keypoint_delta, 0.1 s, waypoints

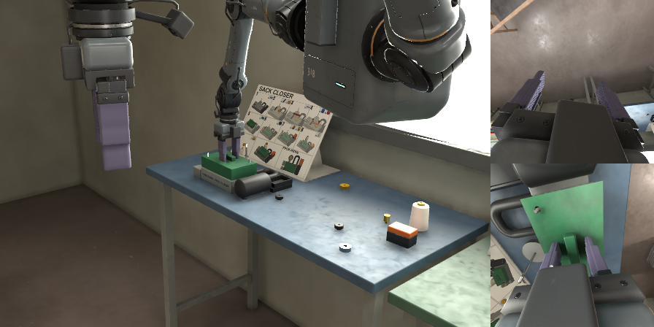R -52 627 1848, 0 100 0, -79 0 -62, 44. L -152 196 620, 0 100 0, -31 0 95, 94. Base. Camera 1550, 0 33 94, 100 -1 0

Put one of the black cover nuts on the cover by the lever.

R501480499501500500501500499 L500500500 B500500500
